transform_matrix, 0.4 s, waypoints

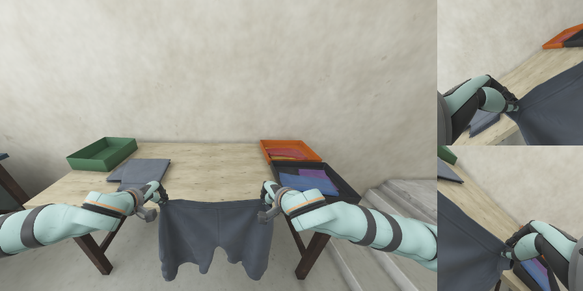R 520 -149 972, 31 7 -95, 95 1 31, 0, tips 13 32 105, 17 42 105, 2 38 105. L 521 179 972, 30 -24 -92, -95 -2 -31, 0, tips 12 -33 106, 18 -43 106, 3 -43 106. Base. Head 0 18. Camera 180 0 1356, 88 0 -47, 0 -100 0
right matrix: -0.029 0.951 0.306 0.520 0.997 0.007 0.073 -0.149 0.067 0.308 -0.949 0.972; gripper: 0.000; thumb: 0.013 0.032 0.105; index: 0.017 0.042 0.105; middle: 0.002 0.038 0.105
left matrix: -0.059 -0.952 0.302 0.521 -0.969 -0.018 -0.245 0.179 0.238 -0.307 -0.921 0.972; gripper: 0.000; thumb: 0.012 -0.033 0.106; index: 0.018 -0.043 0.106; middle: 0.003 -0.043 0.106
base: 0.000 0.000 0.000
head: 0.000 0.315

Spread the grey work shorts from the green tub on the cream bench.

right matrix: -0.011 0.962 0.272 0.527 0.998 -0.007 0.067 -0.147 0.066 0.272 -0.960 0.893; thumb: 0.015 0.055 0.096; index: 0.016 0.028 0.098; middle: 0.004 0.032 0.101
left matrix: -0.036 -0.961 0.273 0.528 -0.972 -0.029 -0.233 0.184 0.232 -0.273 -0.934 0.893; thumb: 0.015 -0.058 0.095; index: 0.016 -0.026 0.098; middle: 0.004 -0.034 0.102
head: 0.000 0.316
